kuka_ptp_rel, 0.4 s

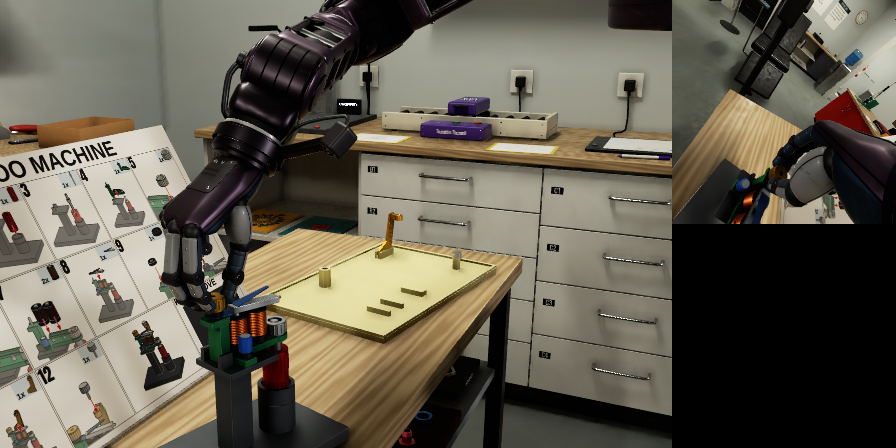R joints 61 19 -89 90 40 -53 41, 500 76 171, -1 -1 -100, 76 65 -1, 11, tips 13 27 104, 19 50 105, 6 52 105, -8 35 48, -18 34 44. Torso joints 890. Base. Camera 435 683 402, -6 -96 -27, -100 7 0

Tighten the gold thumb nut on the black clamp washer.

PTP_REL {A1 -0.81, A2 -1.88, A3 0.27, A4 1.59, A5 -7.00, A6 -8.75, A7 14.84}
GRIP(0.0)
SET_thumb({thumb_x -0.9, thumb_y -8.0, thumb_z 3.8})
SET_index({index_x 0.3, index_y 4.6, index_z 2.2})
SET_middle({middle_x 0.2, middle_y 3.5, middle_z 1.7})
SET_little({little_x -0.3, little_y 1.0, little_z -1.0})
SET_torso({t1 -2.3})
